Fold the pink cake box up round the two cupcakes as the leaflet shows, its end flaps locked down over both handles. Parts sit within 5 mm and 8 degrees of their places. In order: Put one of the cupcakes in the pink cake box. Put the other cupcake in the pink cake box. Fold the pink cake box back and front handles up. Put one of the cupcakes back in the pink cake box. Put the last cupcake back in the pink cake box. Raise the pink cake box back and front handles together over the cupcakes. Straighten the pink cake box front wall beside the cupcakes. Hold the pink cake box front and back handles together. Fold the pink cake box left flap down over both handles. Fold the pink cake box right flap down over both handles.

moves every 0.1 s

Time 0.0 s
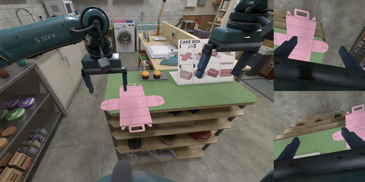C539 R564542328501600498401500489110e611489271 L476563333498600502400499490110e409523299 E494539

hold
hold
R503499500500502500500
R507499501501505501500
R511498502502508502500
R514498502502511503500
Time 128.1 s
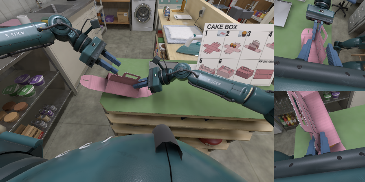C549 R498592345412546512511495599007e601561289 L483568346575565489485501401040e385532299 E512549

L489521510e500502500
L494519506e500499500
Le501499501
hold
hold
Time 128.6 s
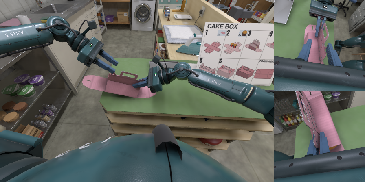C549 R498592344412545511510495599006e601561289 L480570348575565489485501401040e385531299 E512549

hold
R501502501498501500500 L502507499
R498499500500501500500 L501503499
R498497500500501499500 L501501499
R499496500
R500496502497503498500 L500504499
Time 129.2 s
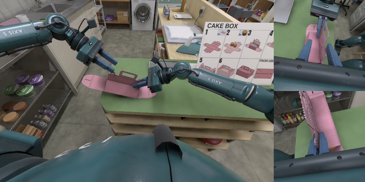C549 R497591343412547510508494599004e601560288 L480569348574566490485501401039e385530298 E512549

R501497503497503497500 L499506500
R501497503498503497500 L498508500
R502498503498503497500 L498510501
R502498503497503497500 L497512502
R502499503497503497500 L496514503
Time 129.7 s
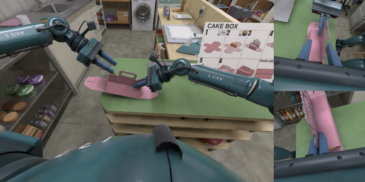C549 R498591343417555510509496599004e601554291 L478571350574566490485501401039e385531298 E512549

R502498504498502497500 L496515503
R502498504498502498500 L496514503
L497511501
R501497503499503502500
hold
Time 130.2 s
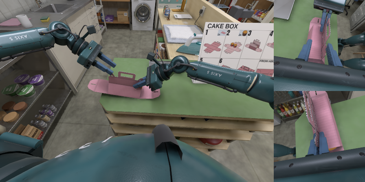C549 R498592343420560509510498600003e600551292 L477575351575566490485501401039e385532299 E512549

hold
R501498503499502501500 L498510500
R502499503498502499500 L497513502
R502500503498503499500 L497514503
R501500503498503499500 L498513502
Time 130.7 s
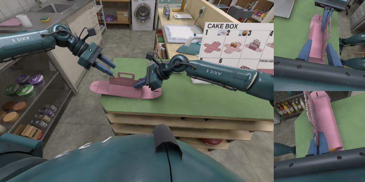C549 R499593344423563509510499599003e599550293 L476577353575566490485501401039e385533299 E512549

R501501502e499496501 L499512501
R501501502 L499511500
R501502502
R501502502 L501508498
L501507498
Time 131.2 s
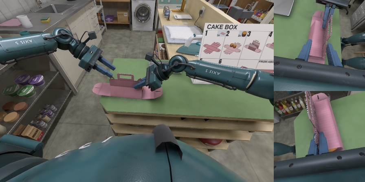C549 R499594344424564509511499599003e599549294 L475580353575566490485501401039e386534300 E512549

hold
R501502502499502501500
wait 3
L500503499
L499502499
L497501499
L495500499
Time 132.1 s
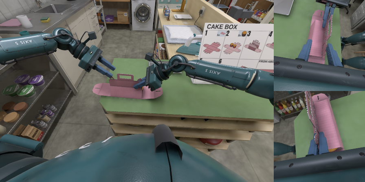C549 R498594344424564508511499599003e598549294 L475580353574566490485501401039e385534299 E512549

L493500500
L493500500
L492499500
L492498500
L491498501
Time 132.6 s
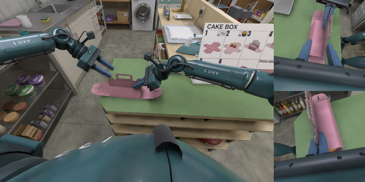C549 R497593344423564508510499599003e598549294 L474580353574566490485501401039e385534298 E512549

L490497501
L489497501
R509503502499502500500 L488497501
hold
R500501500500500500500 L500501500500500500500
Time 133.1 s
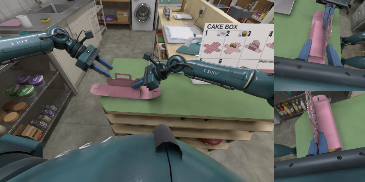C549 R496593343422562508510499599003e597549294 L473579353575566490486501401039e384534298 E512549

R501501500
L500500500499501501500
hold
L500501500
hold
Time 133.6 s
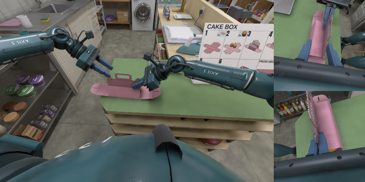C549 R496593343422562508510499599003e597550294 L473580353574566490486501401040e384534298 E512549

R501500501 L499501500500501501500
R504501501
R507502501
R509503501 L497500500
R510503501
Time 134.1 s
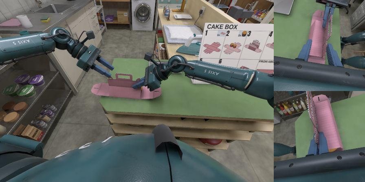C549 R497593343422563508509499600003e598550294 L474580353574566490485501401039e385534298 E512549

R512504501
R513505501 L493499502
R515506501
R516506501 L490497502
hold
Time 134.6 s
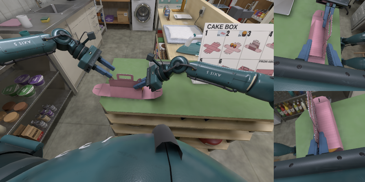C549 R499593343421561508509499600003e599551292 L475580353575566490486501401039e385535299 E512549

R514506501
L488497503
hold
hold
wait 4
L488497503500496502500
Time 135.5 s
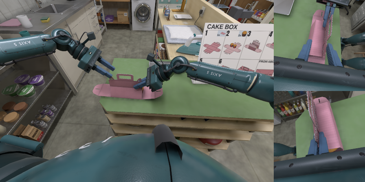C549 R499593343421561508509499600003e600551292 L475581353575565491487501401040e385535298 E512549

L487497503500491502500
L486496503499489502500
L486496503499489502500
L486496503500490502500
L487495503500493502500
